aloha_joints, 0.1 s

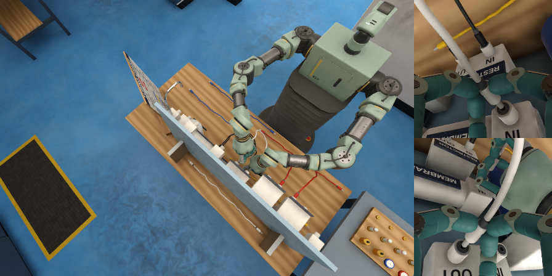R joints 94 15 -78 59 124 -99 -15, 659 -37 336, 16 34 -93, -3 94 34, 8, tips 0 -14 133, 8 7 132, -5 10 131. L joints 83 12 -87 65 106 -88 -10, 639 14 180, 18 -17 -97, 2 99 -17, 8, tips 0 14 133, 9 -7 132, -3 -9 131. Torso joints 385. Base. Camera 913 37 1301, -20 -26 -94, -70 71 -5
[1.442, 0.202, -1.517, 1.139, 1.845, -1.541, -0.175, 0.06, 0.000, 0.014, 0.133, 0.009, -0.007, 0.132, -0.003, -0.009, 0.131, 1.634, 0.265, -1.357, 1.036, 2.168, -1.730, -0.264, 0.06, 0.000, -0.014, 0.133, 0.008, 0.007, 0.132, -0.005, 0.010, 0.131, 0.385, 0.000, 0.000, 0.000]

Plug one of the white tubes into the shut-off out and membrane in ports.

[1.441, 0.186, -1.510, 1.097, 1.846, -1.541, -0.203, 0.00, 0.000, 0.002, 0.125, -0.001, 0.001, 0.123, 0.003, 0.002, 0.123, 1.634, 0.243, -1.352, 0.983, 2.169, -1.736, -0.292, 0.00, 0.000, -0.002, 0.126, -0.002, -0.001, 0.123, 0.002, -0.001, 0.123, 0.385, 0.000, 0.000, 0.000]
